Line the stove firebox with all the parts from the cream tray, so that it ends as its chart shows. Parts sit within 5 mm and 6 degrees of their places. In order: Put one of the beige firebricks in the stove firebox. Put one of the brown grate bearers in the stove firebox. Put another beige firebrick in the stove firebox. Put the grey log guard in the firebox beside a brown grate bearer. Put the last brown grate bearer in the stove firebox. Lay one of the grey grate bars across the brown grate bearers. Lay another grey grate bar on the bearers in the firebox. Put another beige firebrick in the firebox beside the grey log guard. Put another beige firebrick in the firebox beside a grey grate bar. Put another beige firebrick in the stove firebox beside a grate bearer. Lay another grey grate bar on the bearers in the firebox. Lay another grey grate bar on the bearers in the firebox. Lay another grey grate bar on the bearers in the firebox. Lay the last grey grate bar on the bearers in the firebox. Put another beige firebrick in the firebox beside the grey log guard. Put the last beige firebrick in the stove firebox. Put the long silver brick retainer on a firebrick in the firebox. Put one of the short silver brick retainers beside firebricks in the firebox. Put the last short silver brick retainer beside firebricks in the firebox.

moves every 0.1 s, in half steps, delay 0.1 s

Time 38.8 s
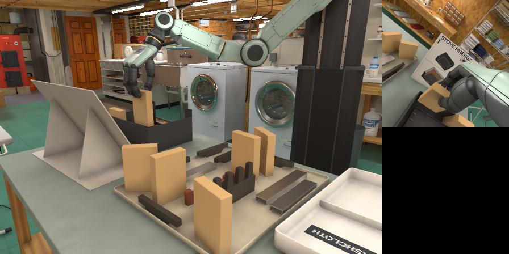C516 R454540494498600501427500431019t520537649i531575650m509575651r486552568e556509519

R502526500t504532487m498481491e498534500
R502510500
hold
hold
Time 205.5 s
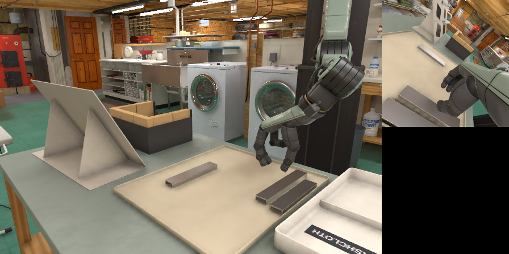C516 R554576419498600501432498573035t520529648i531583650m508583650r487548579e611512479

R518526480
hold
R500500500498500498500
hold
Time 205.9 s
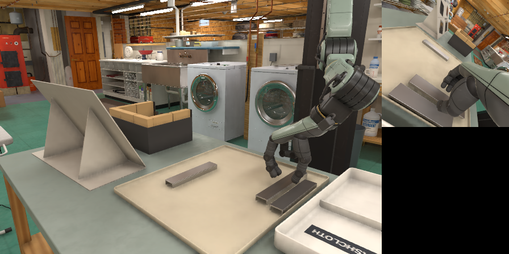C516 R557581415499600501432498574035t520529648i531583650m508583650r487548579e612510475

hold
hold
R500500498
R498502498
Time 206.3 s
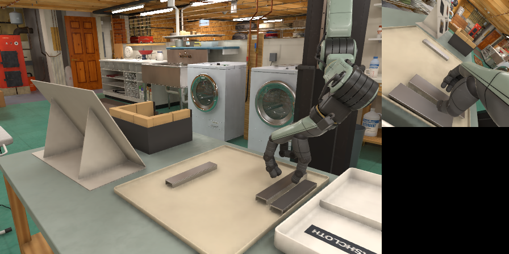C516 R557581415499600501432499574035t520529648i531583650m508583650r487548579e612510475

hold
hold
R500498498506500506500t500498500i500501500m500502500
R500498498512500512500t500496500i500504500m500504500
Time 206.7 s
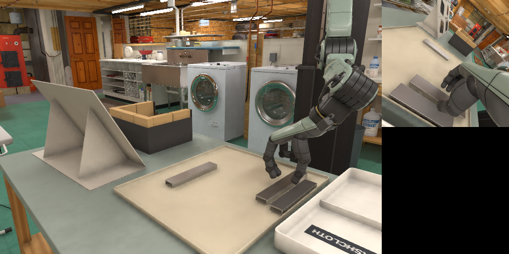C516 R557581415499600501432498574035t520529648i531583650m508583650r487548579e612510474

R500498498516500514500
R502498500518500516500
R500496500518500516500
R500496500520500516500
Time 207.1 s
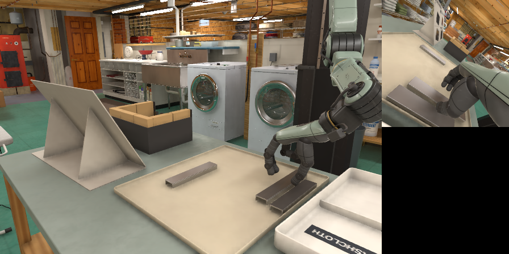C516 R557581415487598514433481572042t519525648i531587650m508587650r487548579e612506468

R500498500520500516500
R500500500516500514500
R500506500510500510500
R498510502506500506500
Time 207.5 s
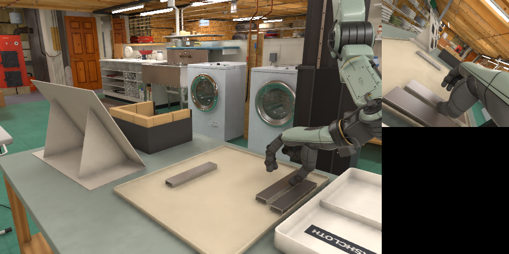C516 R556580416476593526437464569043t519525648i531587650m508587650r487548579e612500458

R494506508
R488500512
R486500518
R486502518
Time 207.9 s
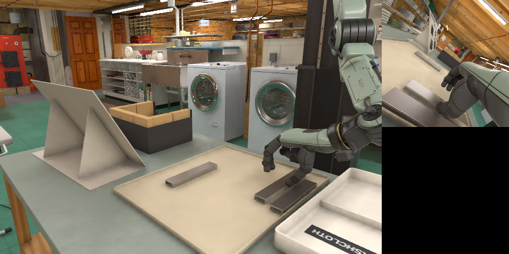C516 R554581418474593528437462568043t519525648i531587650m508587650r487548579e612498456

R492502512
R498504504498500498500t500500501
R500508502492500492500
R498512502484500484500
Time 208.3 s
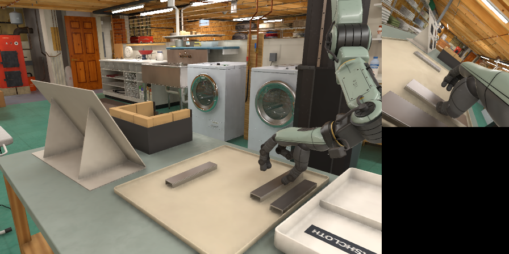C516 R553581419476594526437465569041t519527648i531587650m508587650r487548579e611501460

R498514504478500480500
R500516502478500480500t500495501
R500520502480500482500
R500520500484500486500t500495500
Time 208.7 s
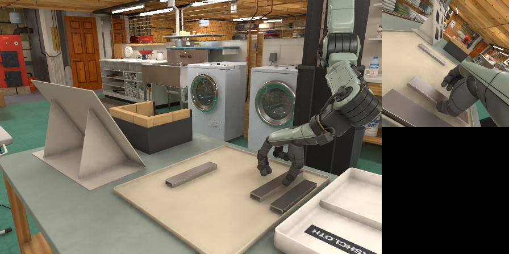C516 R553584419490599511433486573042t519526649i531587650m508587650r487548579e611507470

R498518500486500488500
R500514500486498488500t500500499
Rt501500500
R500506500498500498500
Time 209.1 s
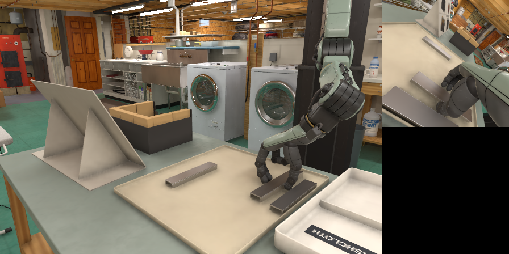C516 R553587419500600500432500573043t519525648i531587650m508587650r487548579e610510476

Rm500501500
Rt500501500
Rt500502500i500499500m500498500
R502504500t500505500i500495500m500495500
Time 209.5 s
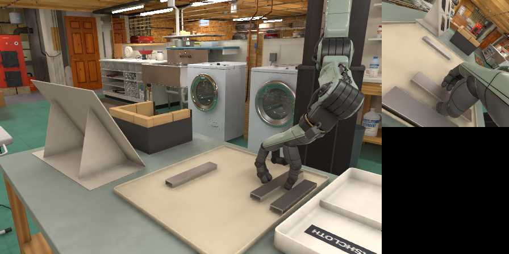C516 R553587419500600500432500573043t519525649i530587650m508587650r487548579e610510476

R504502500
Rt500505500m500495500
Rt500504500i500495500m500495500
Rt500504500m500495500
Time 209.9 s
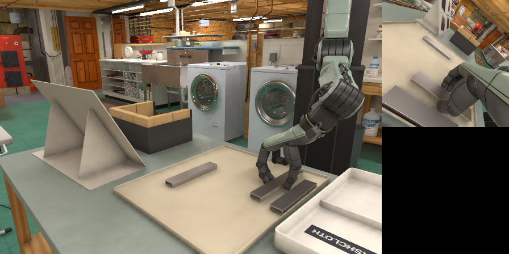C516 R554587418500600500432500573034t519529649i530583650m508581650r487548579e610510476

Rt500505500i500495500m500495500
Rt500500499i500495500m500501500
Rt500507499i500498500m500497499
Rt502520495i499493498m499492497r500500498
Rt503532490i498487495m499486494r500500496
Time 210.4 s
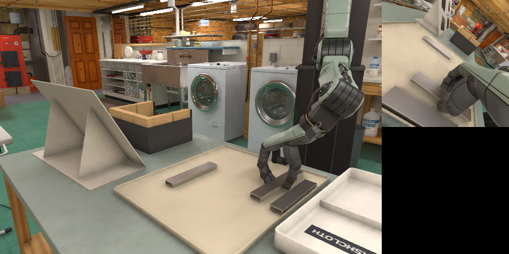C516 R554587419500600500432500573031t519529649i531579650m508579650r487548579e610510476

Rt503533489i498485495m499485494
Rt503533489i498484495m499484494r500500496
R500500502r500500497
R500496502r500500497
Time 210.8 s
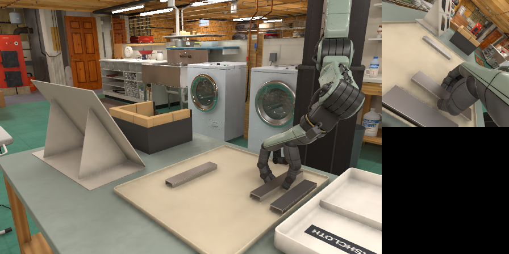C516 R554587419500600500432500573027t520532648i530579650m508578650r487548575e610510476

R500490500r500501497
R500480498
R500468500m500484493r500501497
R500460500
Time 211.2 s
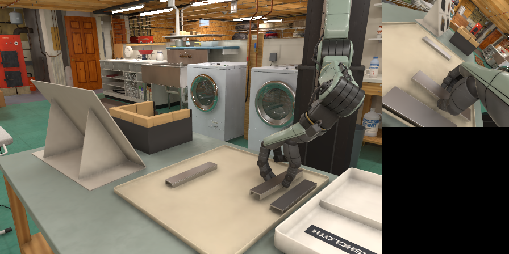C516 R554585419500600500432500573027t520532649i530579650m508578650r487549571e611511477

R500472500r500501497
hold
hold
R500498498r500501499
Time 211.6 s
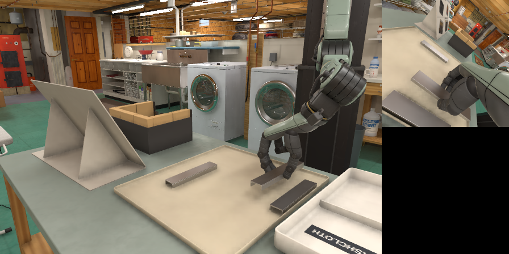C516 R554580419500600500432500573027t520532649i530579650m509578650r487550568e611511478

R498494500
R488478510500496500500
R474462524500490500500
R449456545502478502500
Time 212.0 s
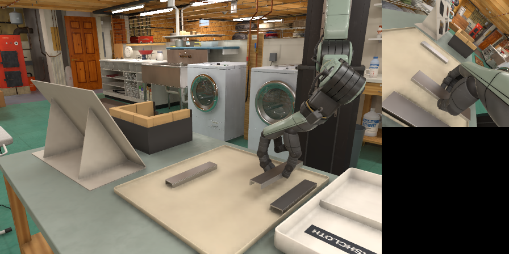C516 R553578419500600500431500572027t520532649i530578650m509578650r487551567e611512479

R427456565504470504500
R415456575504466504500
R409456576502462504500
R407460578502462504500
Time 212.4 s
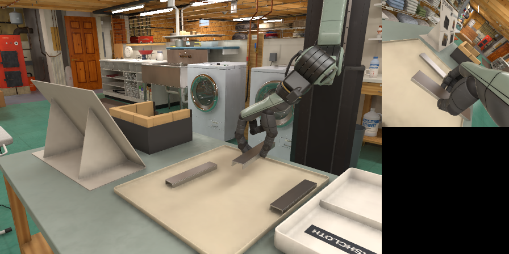C516 R538568432499600502417498556027t520532649i530578650m509578650r487551567e611516491

R405464578502462506500
R403466578502460506500
R403468578502460506500
R405468578502462506500
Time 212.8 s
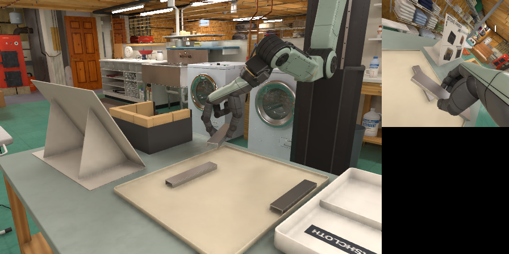C516 R516560449496600502404496529027t520532649i530578650m509578650r487551567e610518502

R405468576502462508500
R403468576500460508500
R403470578500460506500
R403468578500462506500
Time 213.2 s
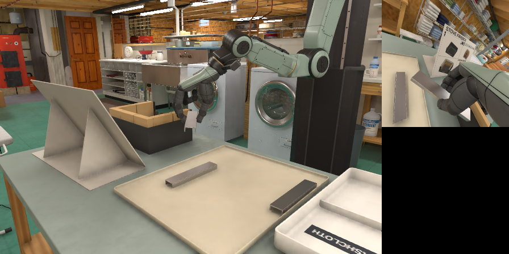C516 R494554466492600502400492499027t520532649i530578650m509578650r487551567e604518508

R403468578498462506500
R401468580498460506500
R403468580498460506500
R405470578498462506500
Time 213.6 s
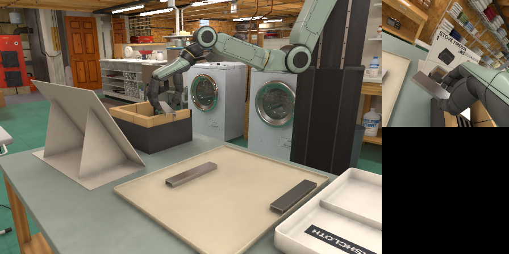C516 R473547483489599498406489468027t520532649i530578650m509578650r487551567e589513513

R411472574496464506500
R421472565496468504500
R433476555498474504500
R439478549498476504500
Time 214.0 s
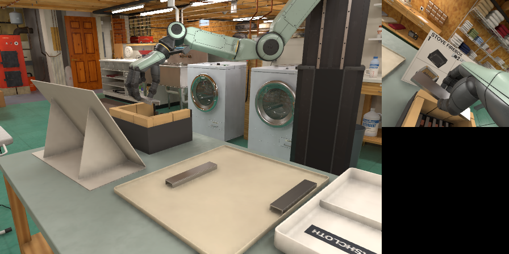C516 R453542499487599493419486444027t520532649i530578650m509578650r487551567e567501521

R449480541498480502500
R457482535498484502500
R476490522500490502500
hold
